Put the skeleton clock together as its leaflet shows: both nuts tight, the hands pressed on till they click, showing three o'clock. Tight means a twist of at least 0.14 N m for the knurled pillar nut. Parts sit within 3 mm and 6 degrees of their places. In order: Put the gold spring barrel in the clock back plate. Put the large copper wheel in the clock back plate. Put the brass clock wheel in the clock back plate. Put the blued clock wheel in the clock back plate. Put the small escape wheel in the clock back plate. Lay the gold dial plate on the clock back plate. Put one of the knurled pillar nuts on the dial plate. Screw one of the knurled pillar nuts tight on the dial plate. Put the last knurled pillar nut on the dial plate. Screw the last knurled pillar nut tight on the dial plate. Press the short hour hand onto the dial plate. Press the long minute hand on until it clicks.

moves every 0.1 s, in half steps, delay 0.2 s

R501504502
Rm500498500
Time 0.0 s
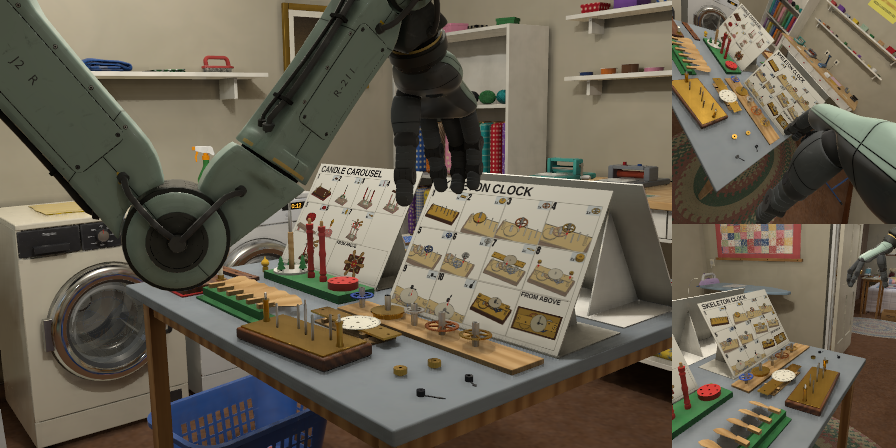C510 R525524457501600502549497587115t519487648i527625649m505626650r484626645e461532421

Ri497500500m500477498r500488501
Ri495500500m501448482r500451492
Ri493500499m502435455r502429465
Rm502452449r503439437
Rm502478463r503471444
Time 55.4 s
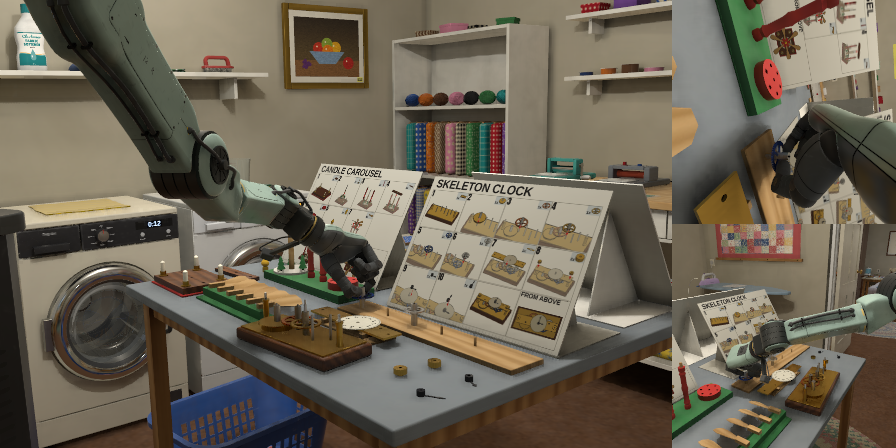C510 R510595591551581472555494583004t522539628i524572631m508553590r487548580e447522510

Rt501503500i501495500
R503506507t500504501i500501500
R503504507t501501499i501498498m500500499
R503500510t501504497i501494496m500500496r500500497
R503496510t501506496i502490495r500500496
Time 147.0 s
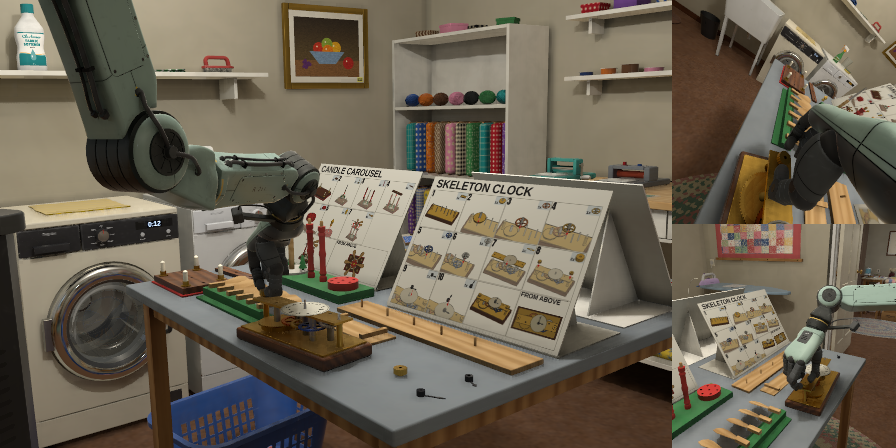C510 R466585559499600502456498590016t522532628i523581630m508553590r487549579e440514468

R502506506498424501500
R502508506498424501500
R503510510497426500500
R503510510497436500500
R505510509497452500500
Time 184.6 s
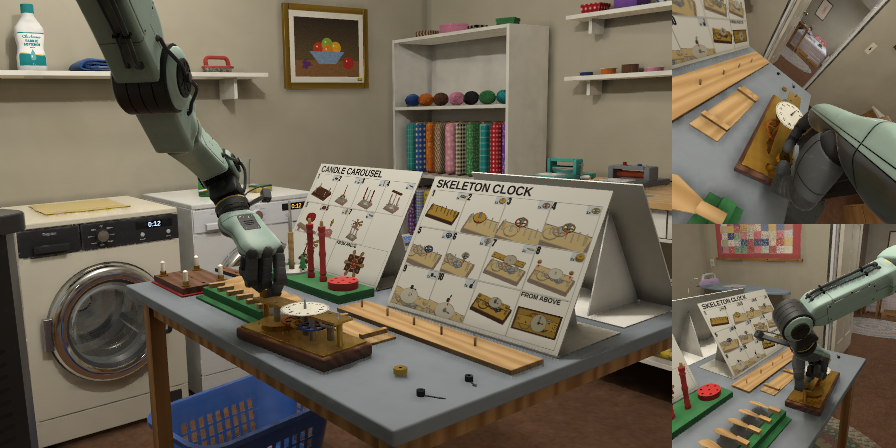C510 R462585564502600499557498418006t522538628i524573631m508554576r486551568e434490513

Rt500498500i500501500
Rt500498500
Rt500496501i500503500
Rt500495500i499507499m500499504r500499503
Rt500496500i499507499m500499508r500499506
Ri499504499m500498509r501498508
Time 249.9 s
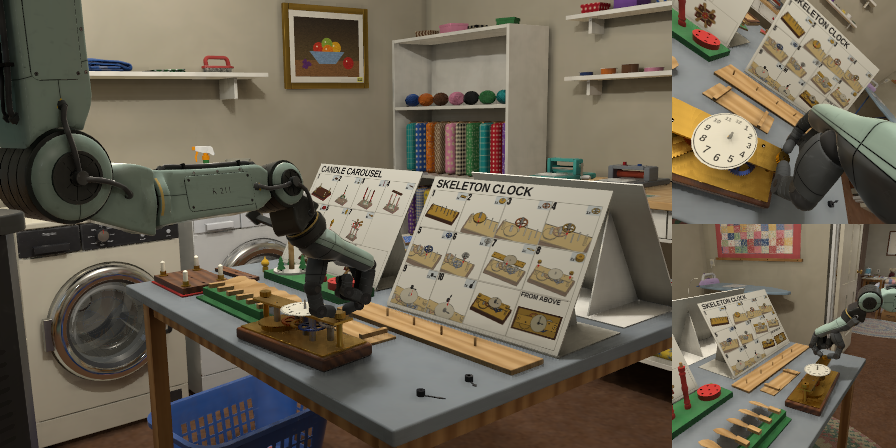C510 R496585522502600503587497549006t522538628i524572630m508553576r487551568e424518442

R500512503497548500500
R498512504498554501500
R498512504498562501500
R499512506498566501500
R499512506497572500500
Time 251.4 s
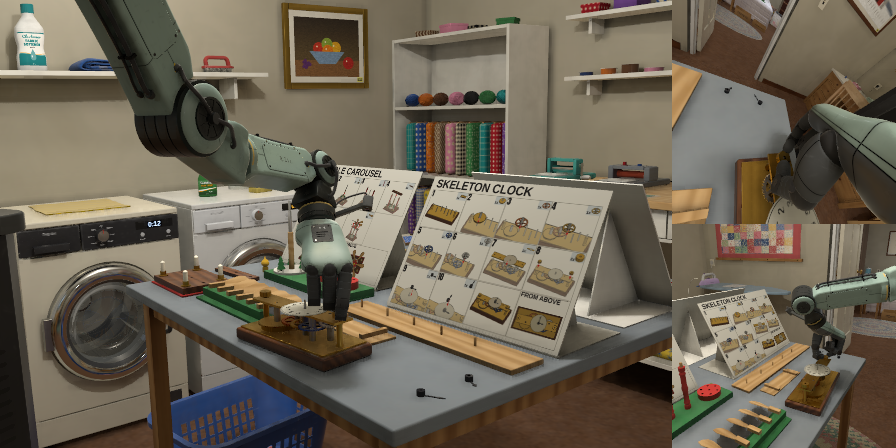C510 R498585527502600498505498400006t522538627i524573630m508553576r487551568e451504488

hold
Rt501503500i501494497r500501500
Rt500501500i500498499r500501500
Rt500499500i500501500r500499500
Rr500499500
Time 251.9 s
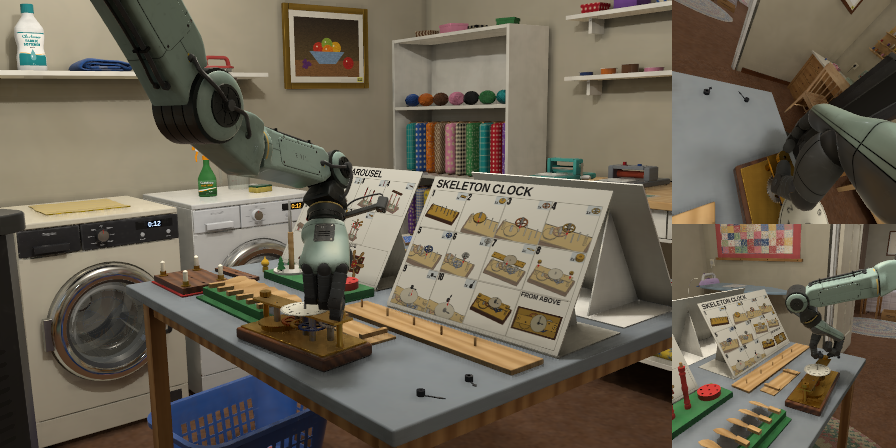C510 R498585527501600498490498401006t522538627i524573630m508553576r487551568e455501491

Rt500498500i500501500
Rt500498500
R503510507t500496500i500502500
Ri499504500
hold
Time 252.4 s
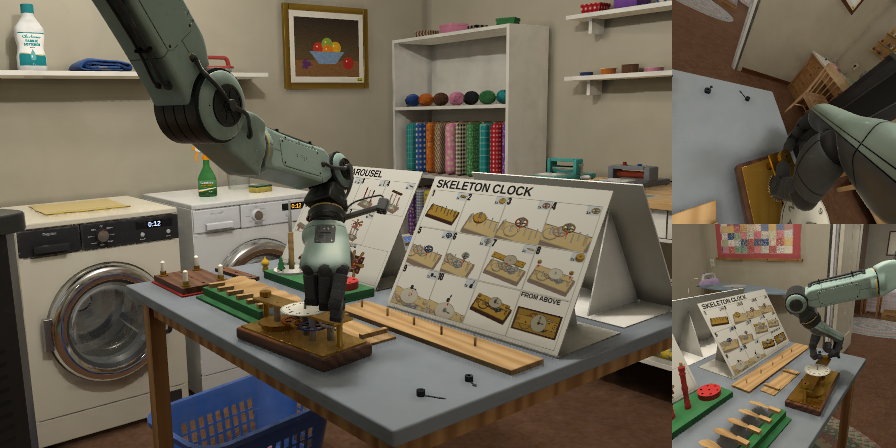C510 R498586527501600498490498400010t522536627i524576630m508553576r487551568e455501492

Rm500500501r500500501
R502508506498496501500t500499501i500501500m500499507r500499506
R502506503498474501500m500498509r500497507
R504506502500450500500t500499501m500498509r500498508
R501506502500432500500t500499501m500500507r500499506
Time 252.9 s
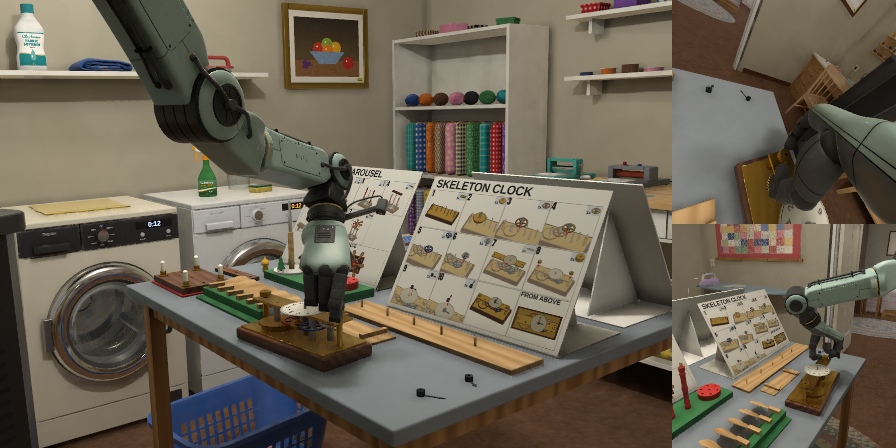C510 R498586528500600497495497400014t522533627i523580630m508552580r487550571e455501492

R501506502500420500500
R503506500500414497500m500501503r500500503
R506506501500410497500
R506506501500410500500
R504504502502414499500
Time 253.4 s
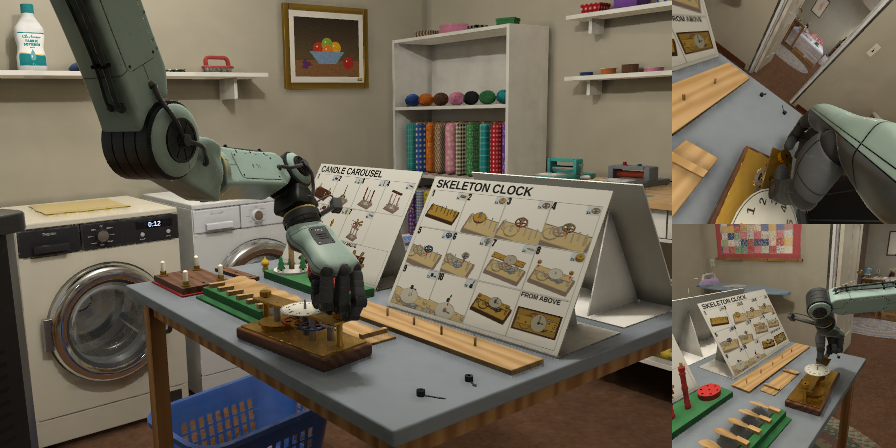C510 R496586527502600498562498422015t522532628i523580630m508552589r487548579e442511477

R503504500502418499500
R503504500502424499500
R505506503502430499500
R504506505502434499500
R502504503502442499500
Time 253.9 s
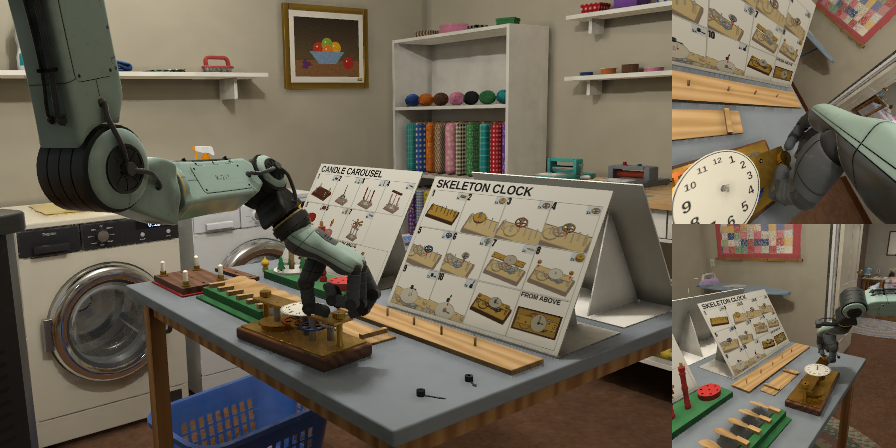C510 R495586524502600499599498489015t522532628i523580630m508552589r487548580e430518454

R502504503503450500500
R502504503503454500500
R502506503503454500500
R502506503503454500500
R504506502500456500500
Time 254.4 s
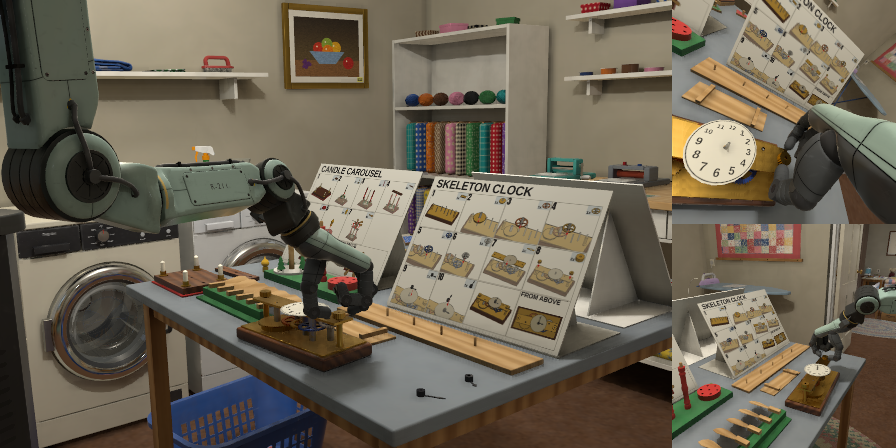C510 R496585523502600501592498540015t522532628i523580630m508552589r487548580e425518443

R504504502500458500500
R502504503501458502500
R502504503501458502500
R502504503500456500500
R502504503500456500500
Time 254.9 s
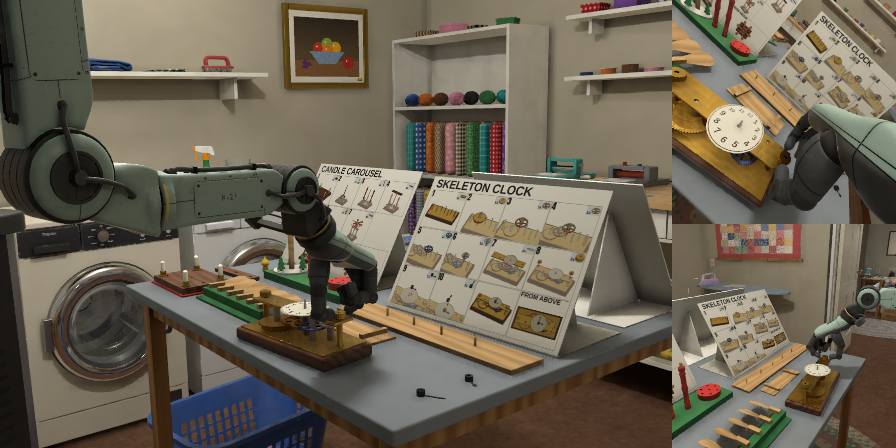C510 R497586522501600502567498575015t522532628i523580630m508552589r487548580e424518442

R502506503500456500500
R502506503500454500500
R502504503501448502500
R502504503500442503500
R502504503498440501500
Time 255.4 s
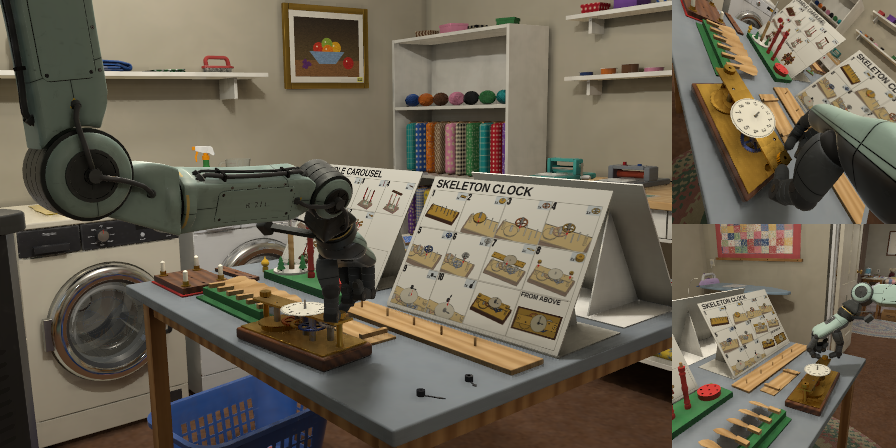C510 R498586521501600502528498596015t522532628i523580630m508552589r487548580e428518446

R501506504498436501500
R501506504498428501500
R502506503498420501500
R502506503498412501500
R502504503497408502500
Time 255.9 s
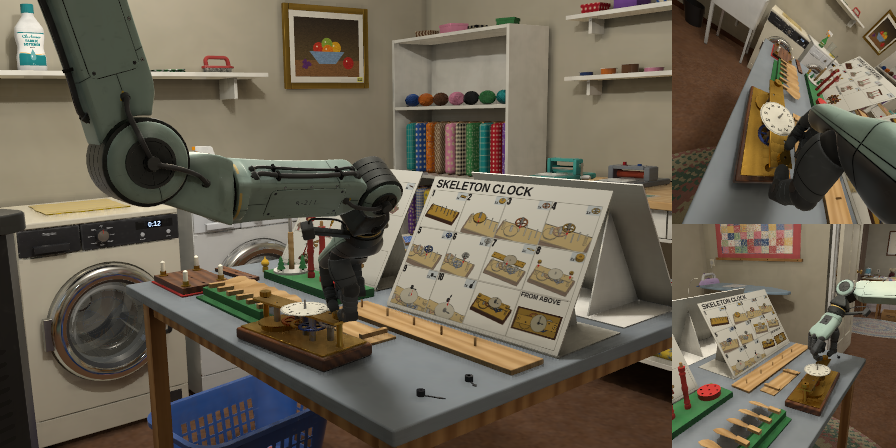C510 R500585521500600502464498593015t522532628i523580630m508552589r487548580e443516455

R504504505497406502500
R504504505497410502500
R504504505496432501500
R504506505497458500500
R502506503498480501500
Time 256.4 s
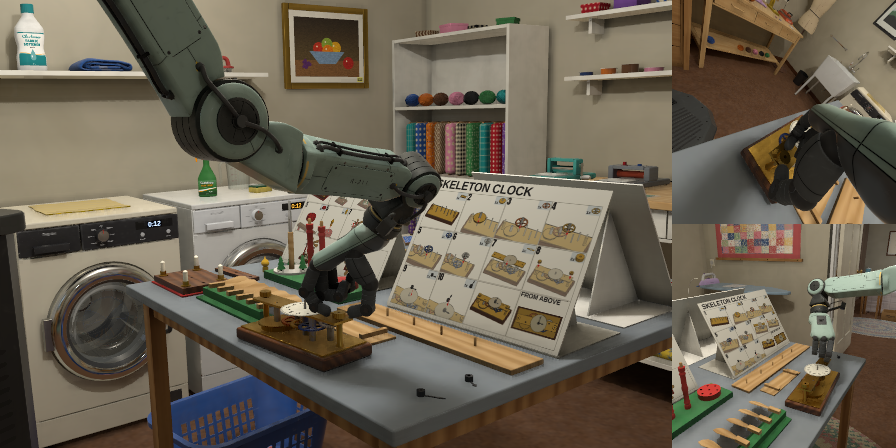C510 R502585523498600501406498534015t522532628i523580630m508552589r487548580e465506472

R505506503498494501500
R505508503
hold
Rt500501500i500498500
Rt500505500i500495500
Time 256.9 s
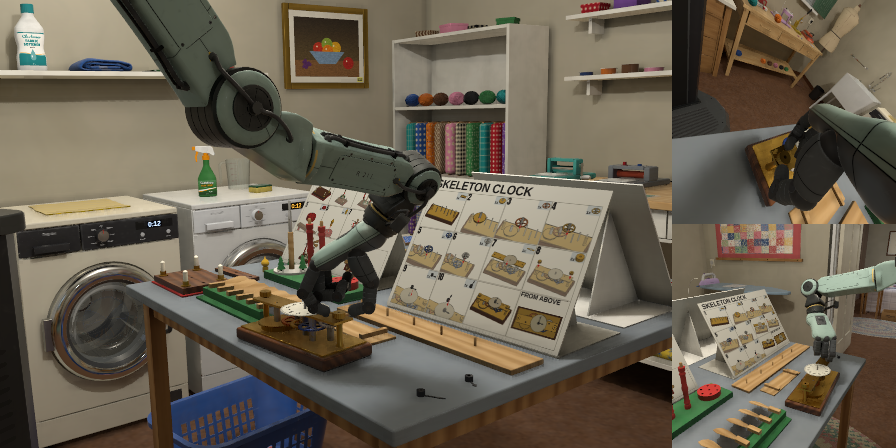C510 R502585524498600500402498521015t522532628i523580630m508552589r487548580e469502477

hold
Ri501495500
Ri501495500
Rt500501500i500498500
Rt501502500i500501500
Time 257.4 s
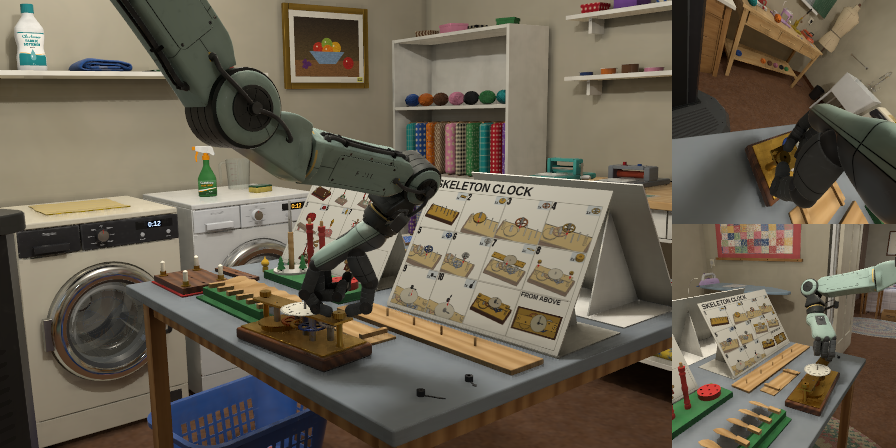C510 R502585524498600500402498521008t522537628i524575631m508552589r487548580e469502477

Rt501498500i500499499
Rt501502499i501495498m500500499r500500499
Rt501506497i502490496m500500496r500500496
Rt501510496i502488495
Rm500500496r500500496
Rm500500496r500500497
Ri502489495m500500496r500500497
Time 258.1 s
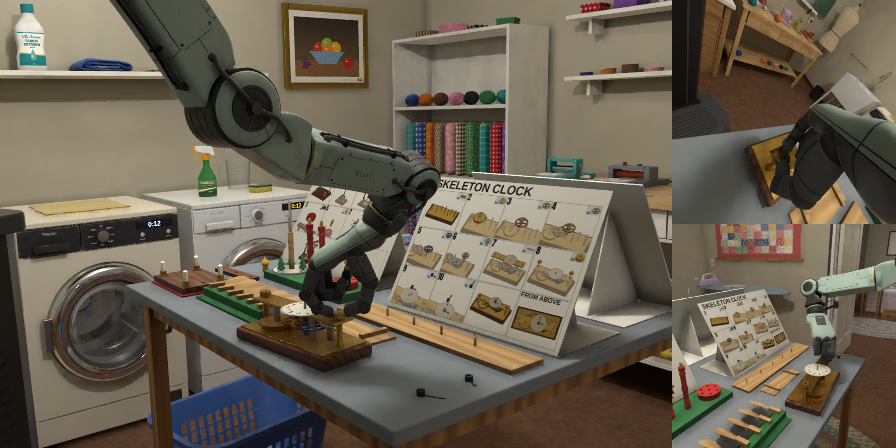C510 R501585524498600500402498521006t523538628i524573631m508552586r487548576e468502477

R507508505500502500500t501509496m500500496r500500497
R507506505500514500500m500500496r500501497
R505506503500532500500
R505508503500560500500m500500497r500501497
R507508502500584500500
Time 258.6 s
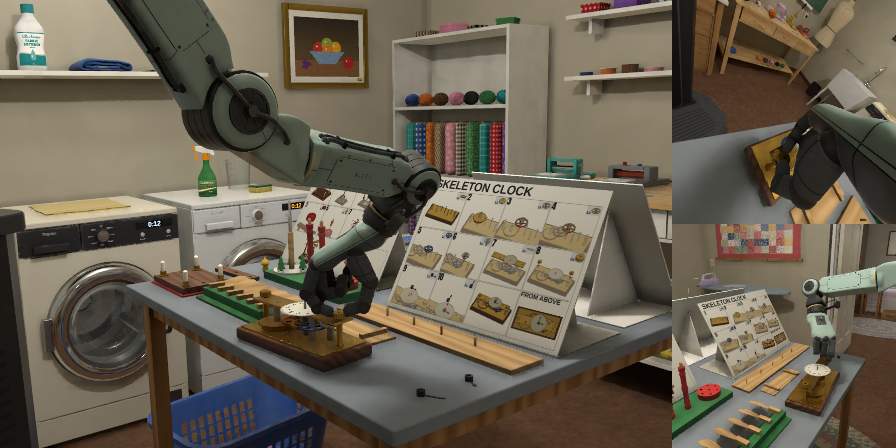C510 R501585523498600500404498529005t523538628i524573631m508552579r487549572e468503476

R506508501500594500500m500501498r500501497
R506508501502594499500
R504508502502590499500
R504510502502584499500m500501499r499502499
R503510500502578499500
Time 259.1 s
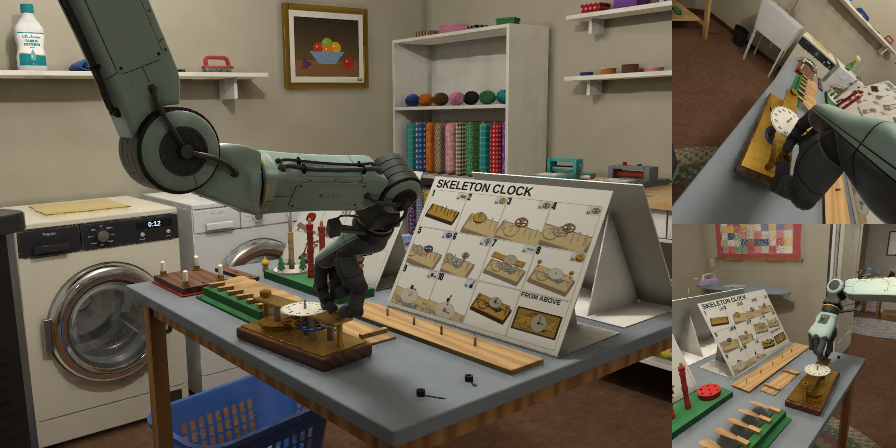C510 R500585522498600501455498589006t523538628i524573631m508553577r487550568e451513460

R503510500502570499500
R501510502500564500500
R501510502500560500500
R501510502502554499500
R501510502502548499500
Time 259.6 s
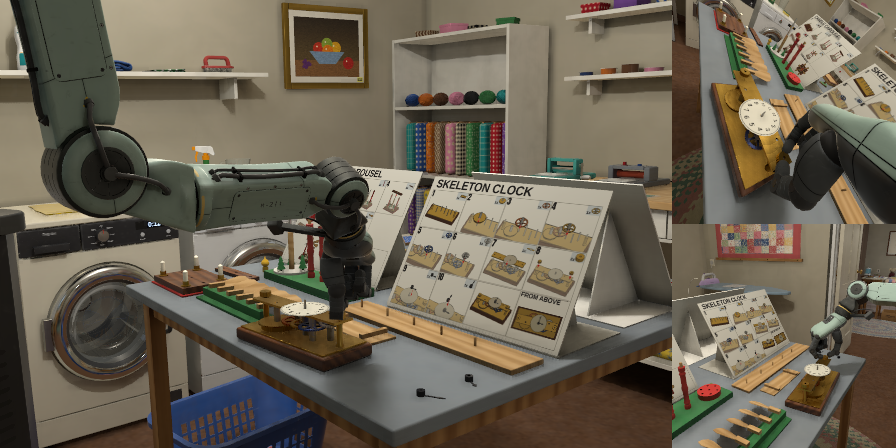C510 R498585521499600502522498598007t523538628i524572631m508554576r486552567e432518449

R501510502499544498500
R501510502499544498500
R500510503500544500500
R500510503500544500500
R500512503498544501500
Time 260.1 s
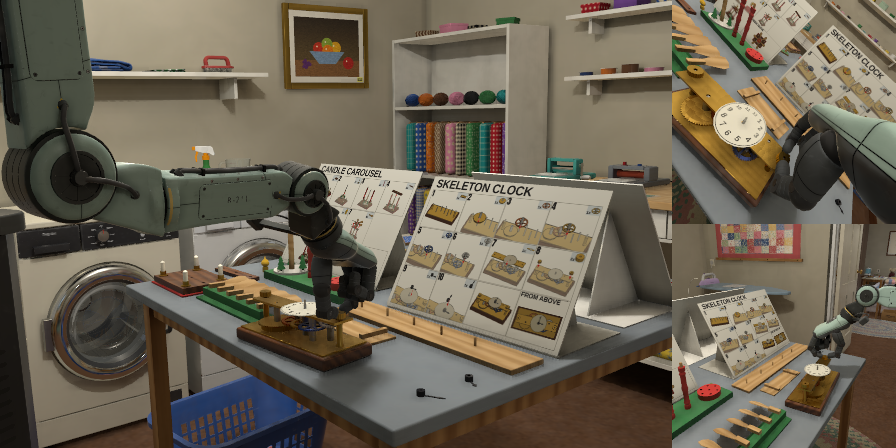C510 R497585522501600502563497578007t523538628i524572631m508554576r486552567e425518443

R500512503498544501500
R500512503500544500500
R500512503499544498500
R498512504497548500500
R498512504498550501500
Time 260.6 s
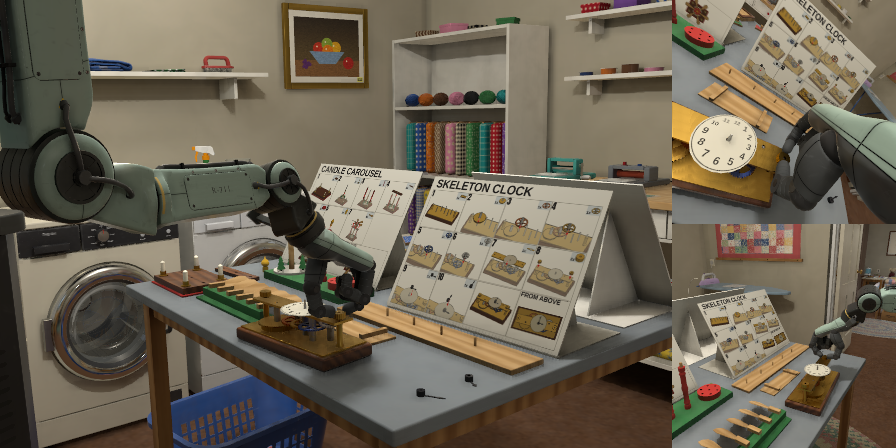C510 R496585522502600502589497545007t522538628i524572631m508554576r486552567e424518442

R498512504500550500500
R498512504498556501500
R498512504498564501500
R498514504498568501500
R498514507498574501500
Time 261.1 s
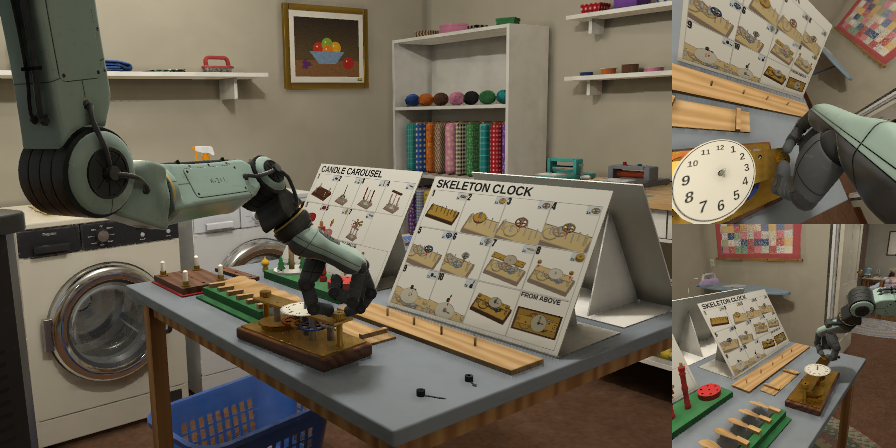C510 R496585524503600501600498496007t522538628i524572631m508554576r486552567e428518448

R496514508497578502500
R496514508497572502500
R498514510497562502500
R499514508498558501500
R499514508498556501500
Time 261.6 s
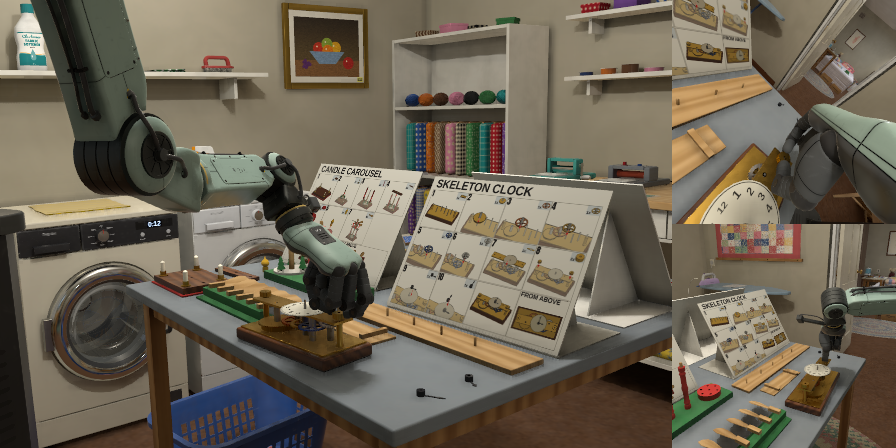C510 R496585526503600500574498433007t521538627i524573630m508554576r486552567e436515467

R499514508497556502500
R499514508498558504500t504509497i502488494
R499514511500558503500
R499516511498556501500
R502516512498552501500
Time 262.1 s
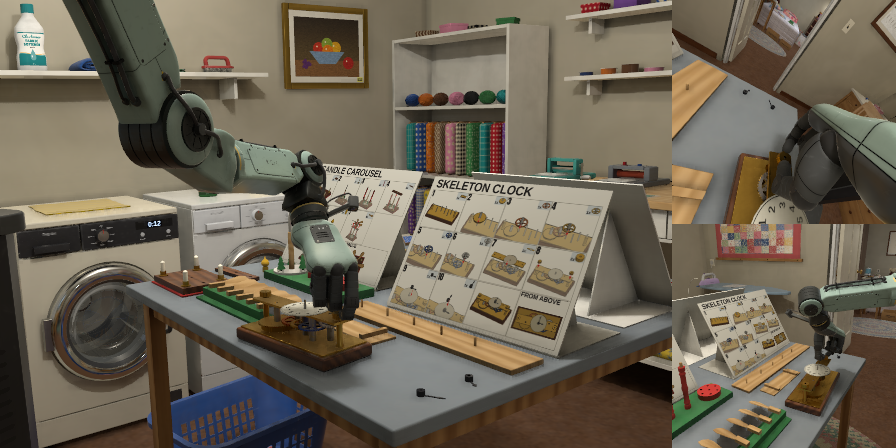C510 R497585527502600498528498404007t521538627i525573630m508554576r486552567e446508482

R502516512500546503500
R502516512500528503500
hold
hold
Rt504507499i501490496
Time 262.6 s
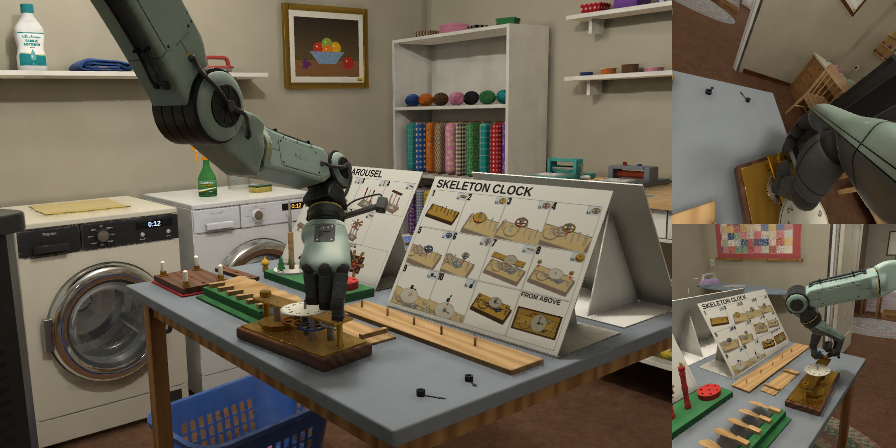C510 R498585527501600497491498400007t520538627i525573630m508554576r486552567e455501491

Rt501503500i500496499
Rt500499500i500501500
hold
Rt500498500
Rt500498500i500500499
Rt500496501i500502500
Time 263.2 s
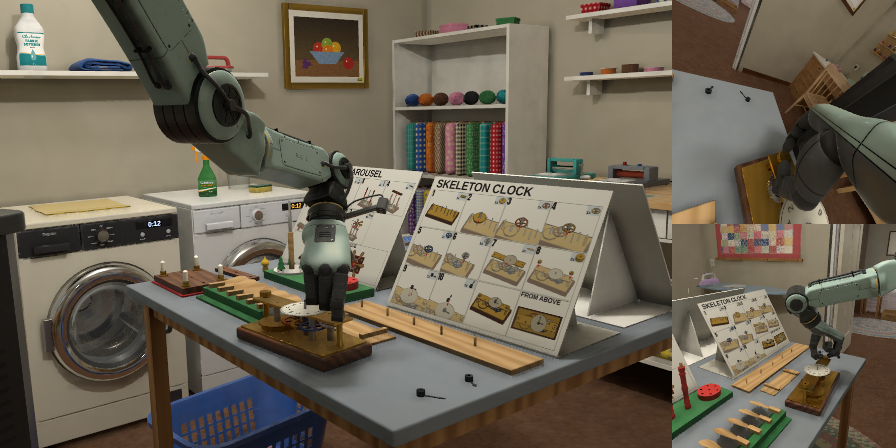C510 R498586527501600498491498400008t520538627i525575631m508554576r486552567e455501492

Ri500504500
Rt500498500
hold
R503508507500498500500t501499500i499501500m500499506r500498505
R504508505500480500500t502499501m500499507r501496508
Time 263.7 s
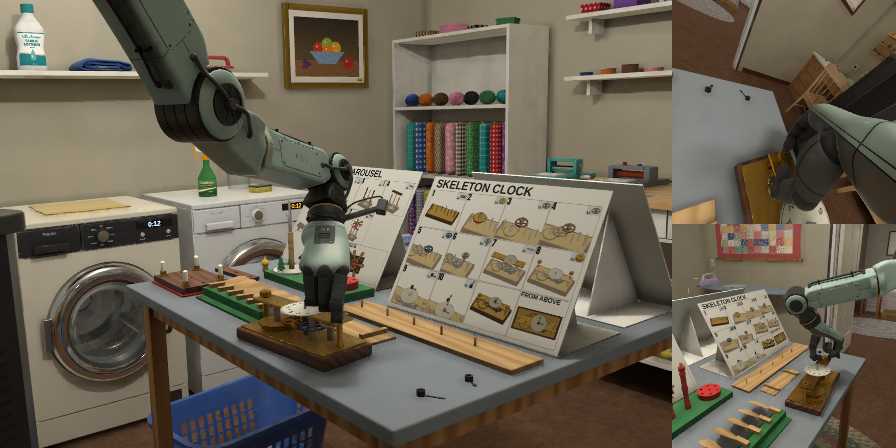C510 R498586528501600498491498400014t520534627i525579631m508554576r486552567e455501492

R504508502500456500500i499501500m500500507r501498509
R501506502500436500500t501499501m500500507r500499507
R503504500499422498500i499500500m500500506r500500505
R503504500499414498500m500499505
R503504500500412500500
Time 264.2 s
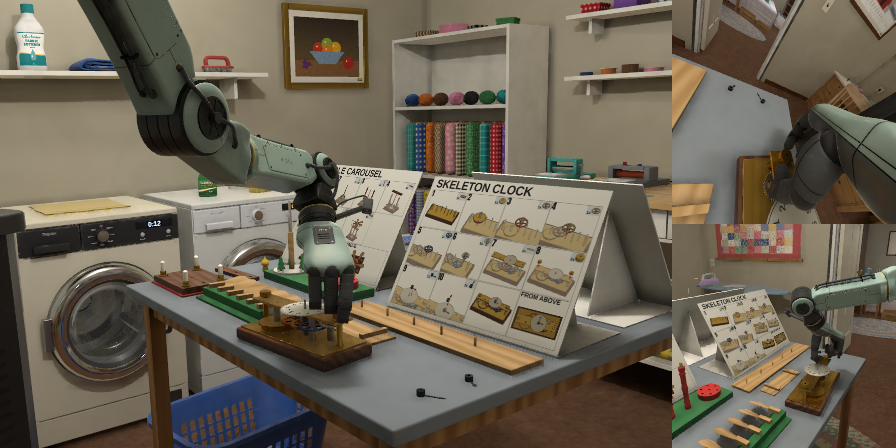C510 R497586527501600498522498402015t522533628i524581631m508553584r487549576e449506486

R504504502502412499500
R504504502502412499500
R504504502500428497500
R504506502500452497500m500500501
R502506503502474499500
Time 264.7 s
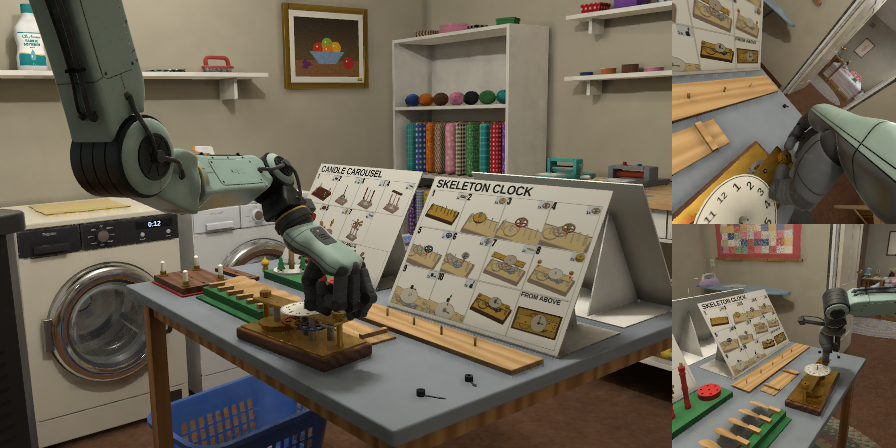C510 R495586526501600499587498452015t522532628i523580631m508552589r487548579e434516463

hold
hold
hold
R501506502500500500500
R501504502t500503500i500496500
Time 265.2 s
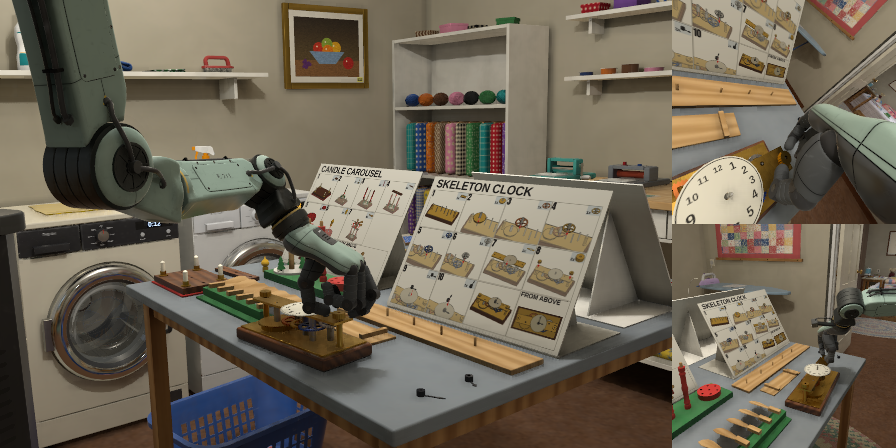C510 R495585525503600500596497473015t522532628i523580631m508552590r487548579e431517456

R502502503t500505500i500495500
hold
Ri500495500
Ri500495500
Rt500501500i500498500
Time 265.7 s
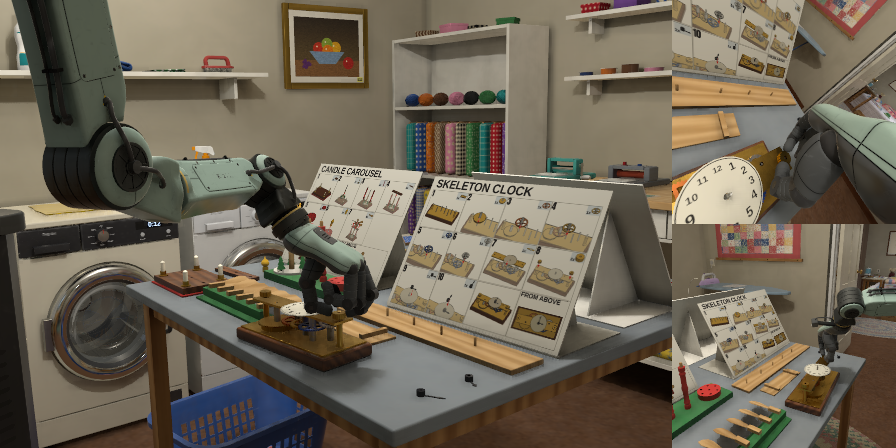C510 R495585525503600500596497473008t522537628i524575631m508552590r487548579e431517456

Rt500502500i500501499
R500506503500502500500t501503498i501494497m500500498r500500499
R500506503500512500500t501509496i502488494m500499496r500500497
R501506502500524500500t502513493i503483492r500500496
R500506503500534500500t502513494m500500496
R498506504498540501500t502514494i503484492m500500496r500500497
R498506504498544501500m500500496r500500497
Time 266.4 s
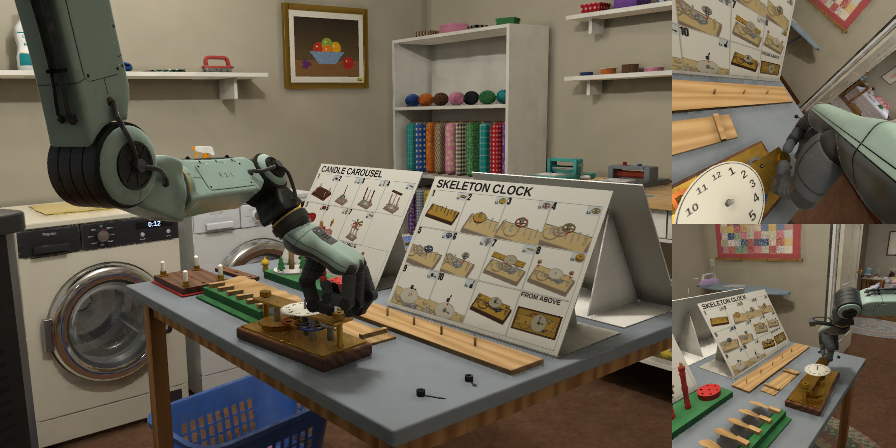C510 R496585525503600500593497464005t521538628i524573630m508552586r487549577e432517458

R498508504498544501500t504514494m500500496r500500497
R498508504498544501500m500500496r500501497
R498508504498544501500m500500496r500501497
R497508505498544501500
R498508507498542501500t507515493m500501498r500501497
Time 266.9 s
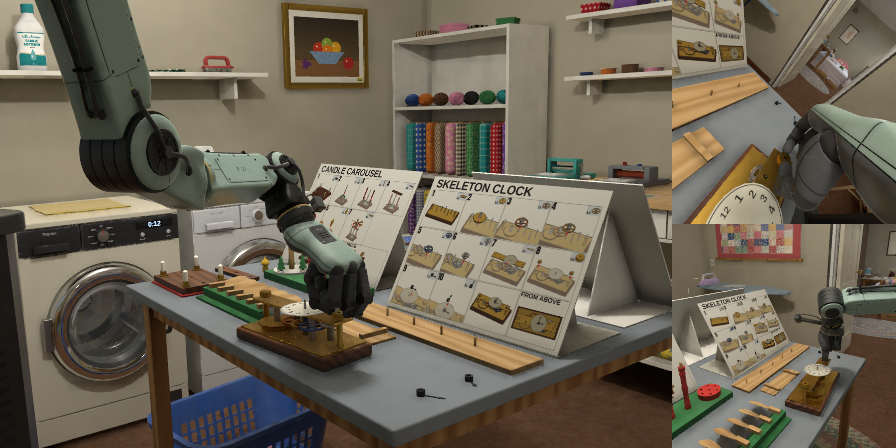C510 R496585526503600499572498430005t518538628i524573631m508552580r487549572e438514470

R498508507498526501500
hold
Rm500502498r500502499
hold
Rt506511495i502488494m500501499r500501499
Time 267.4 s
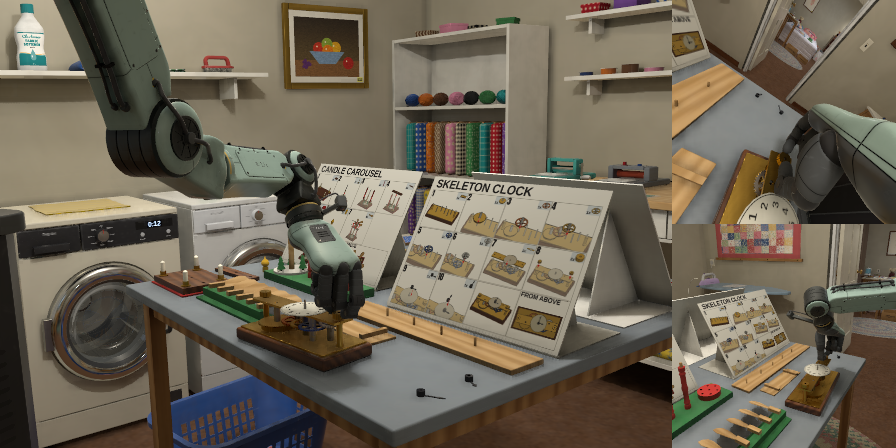C510 R497585527502600498550497413005t518539628i524573631m508553577r487550568e443511478

Rt502504498i501496498m500499501r500499500
Rt500499500i500501500
Rr500499501
Rt500498500
R501508504t500498500i500501500
Rt500497500i500502500
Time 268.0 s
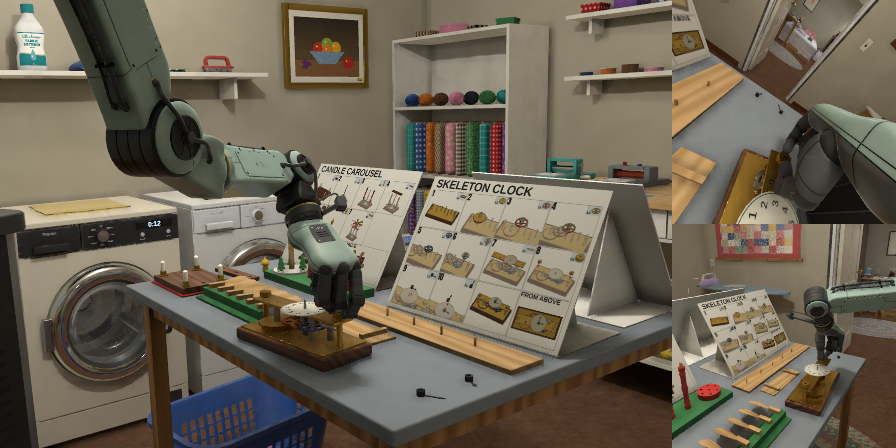C510 R497585527502600498550497413007t518538628i524574631m508553577r487551568e443511478

hold
Ri499502500
hold
R502504503i499500500
R501492504t502500501i500501500m500499506r500498505
R502478503502500499500t503500501m500500507r500499506
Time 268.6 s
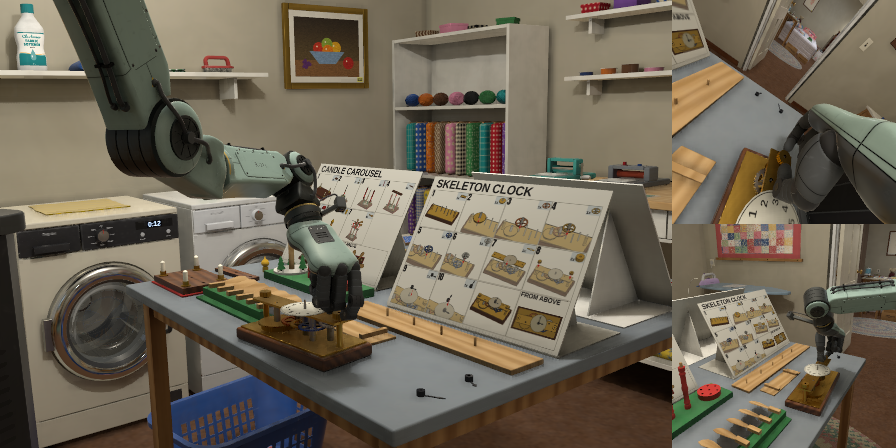C510 R496585527502600498550497413011t518535628i523577631m508553577r487551568e443511478

R512466496507494492500i500500499m500500507r500499507
R526466484513488484500t502500500m500500507r500499507
R542484472520480474500m499500506
R557504462525474464500
R562514458522472460500
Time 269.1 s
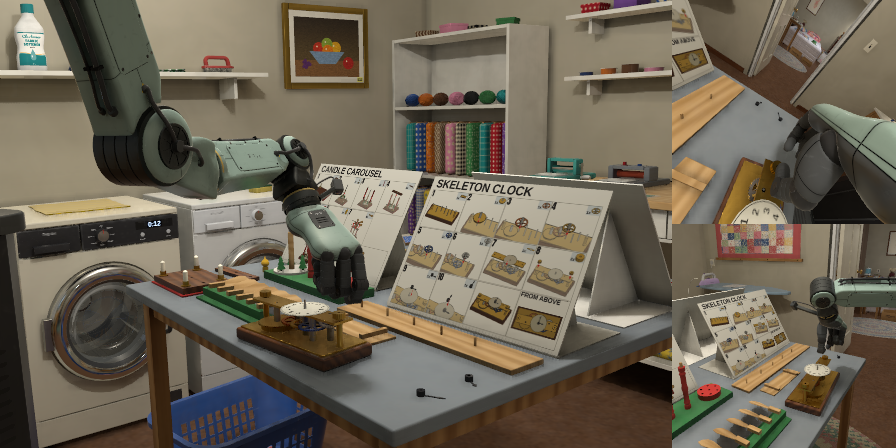C510 R499577525508600504553499416011t521535629i523578630m508553585r487549576e439513471

R562518458513472459500m500500501r500500501
R562522458506470462500
R573526457491464469500
R582528455478462476500
R577528462472464494500
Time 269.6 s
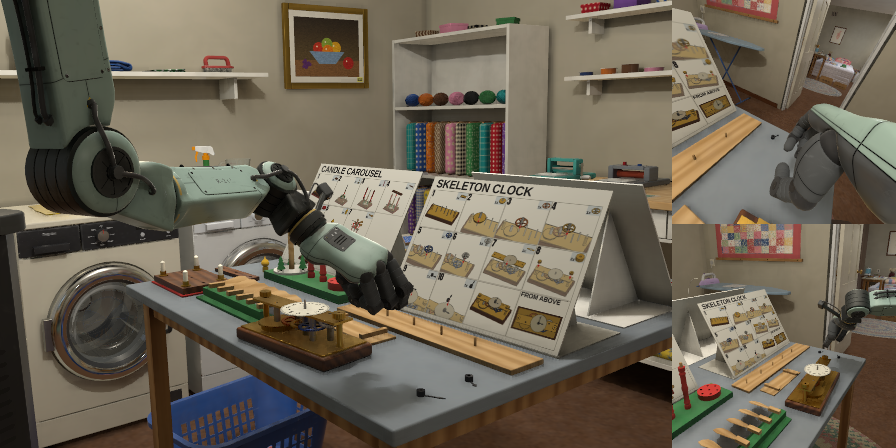C510 R515579513536590524573488432011t522535628i523578630m508552589r487548580e428518448

R568528466468468508500
R563526473470474514500
R558530477472476520500
R552532479473478524500
R545534482478482523500
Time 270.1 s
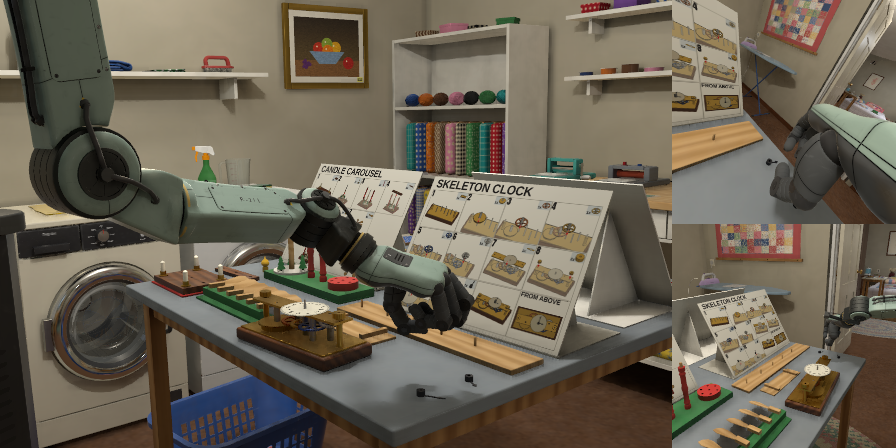C510 R534586500531594512590475464011t522535628i523578630m508552589r487548580e431518448

R534538488485486520500
R521536494492490512500
R509528498497496505500
R504518502
R502510503
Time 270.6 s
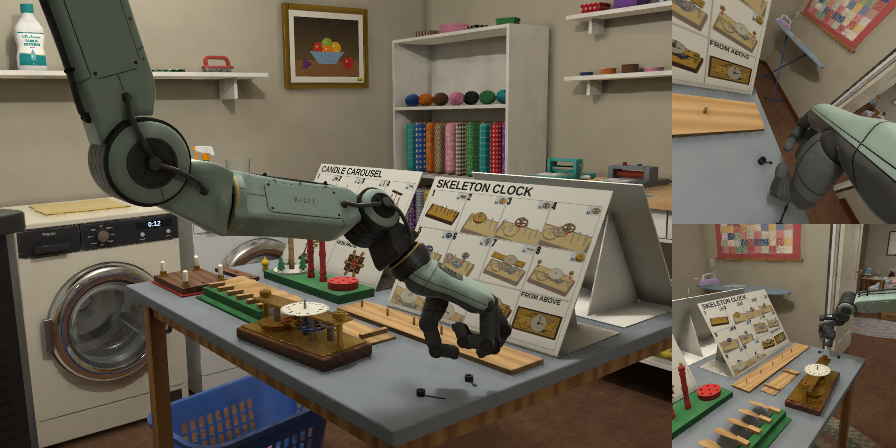C510 R543594494511599499598489483011t522535628i523578630m508552589r487548580e444516455

hold
R502506503
hold
hold
R504512512500498500500
R506522521500496500500
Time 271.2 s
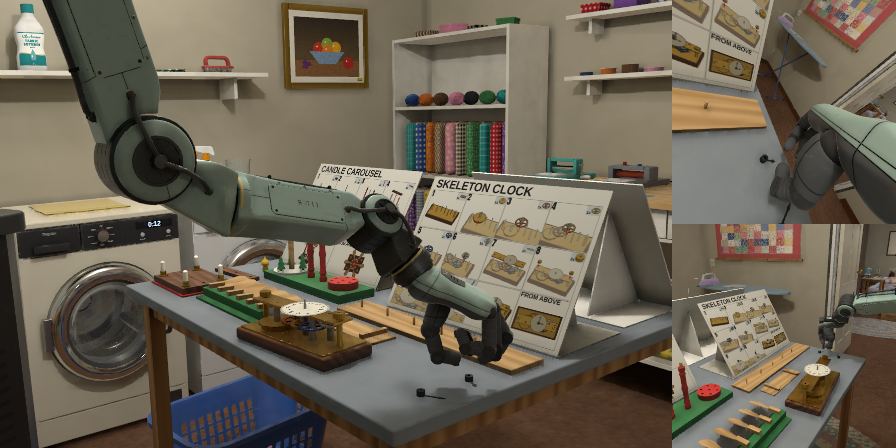C510 R543596494510599499598490483011t522535628i523578630m508552589r487548580e445516456

R508530527500494500500
R509534524500494500500
R507532515500496500500
R502526506
R501520502
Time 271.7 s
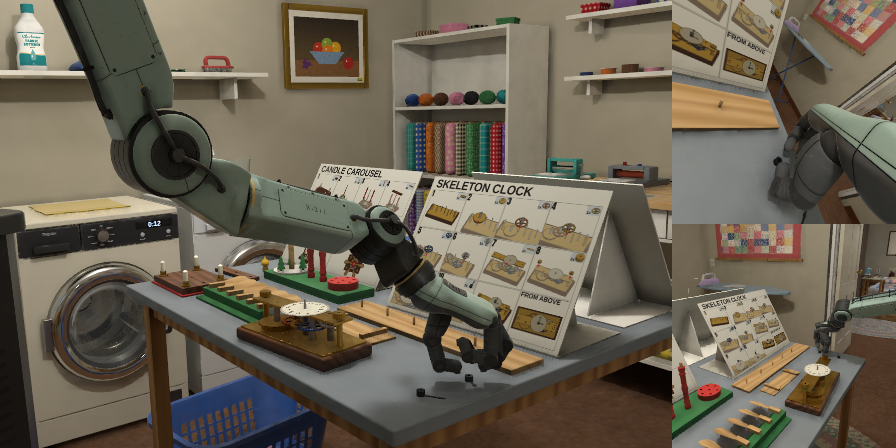C510 R545602499510599499599490488011t522535628i523578630m508552589r487548580e449514459

R504516502
hold
hold
hold
hold
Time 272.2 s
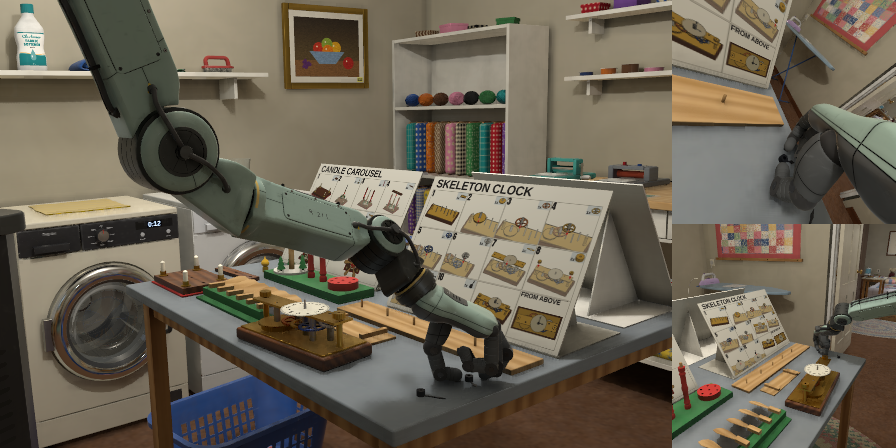C510 R545604499510599499599490488011t522535628i523578630m508552589r487548580e451513460

Rt500503500i500497500
R502506503t500505500i500495500
hold
Ri500495500
Ri500495500
hold
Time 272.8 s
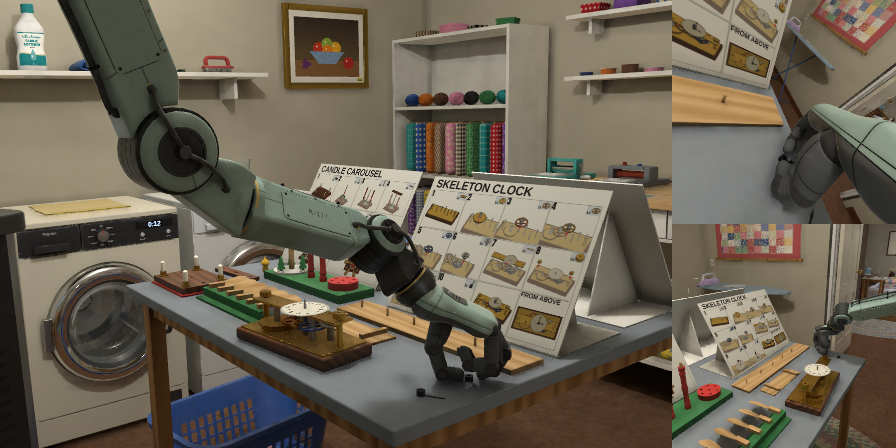C510 R545604499510599499599490488005t522539628i524574630m508552589r487548580e451514460

Rt500501500i500495500
Rt500503500i500495500
Rt500504500i500498500
Rt500501499i500499499
Rt501503498i501497497m500500497r500501497
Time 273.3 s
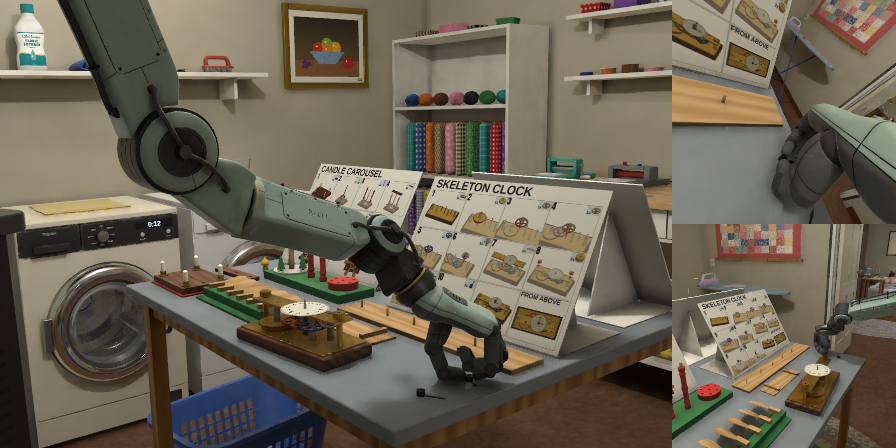C510 R545604499510599499599490488001t522540629i524568631m508552589r487548580e451514460

Rt501505497i501494496m500500496r500500496
hold
Rt501506498i501494498m500500496r500500497
Rm500500496r500500497
Rm500500496r500500497
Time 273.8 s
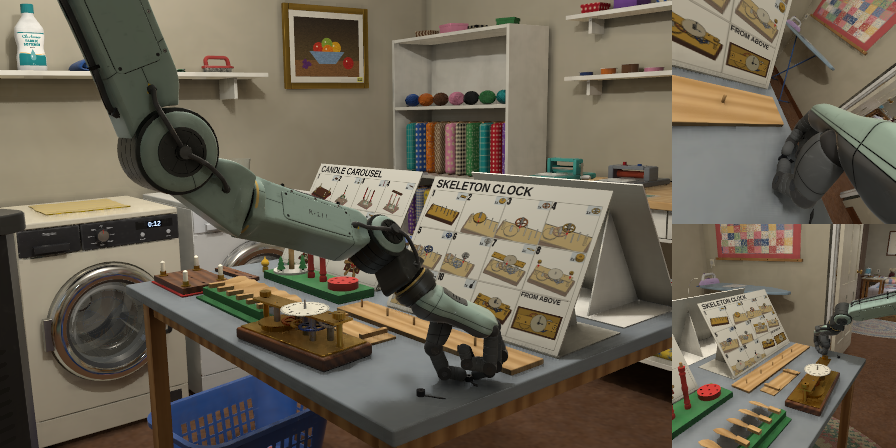C510 R545604499510599499599490488000t522542628i525567630m508553586r487548576e451514460

R502506503m500500496r500500497
R502500503m500500496r500501497
R502494503
R502490503m500500497r500501497
R502486503
